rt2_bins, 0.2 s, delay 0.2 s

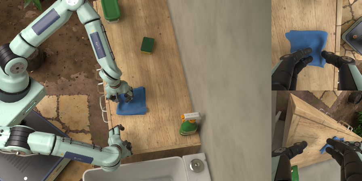R 646 296 882, -20 59 -78, -87 27 42, 60, tips 0 -42 176, 15 40 178, -15 40 178. L 505 461 874, 11 10 -99, -70 -70 -15, 27, tips 0 25 177, 15 -24 178, -15 -24 178. Camera 1002 -119 2509, -25 36 -90, 81 59 1

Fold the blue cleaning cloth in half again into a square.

0 128 128 128 128 128 128 154 128 128 128 128 128 128 128 128 128 128 136 135 127 129 128 200 128 129 128 128 126 128 128 126 128
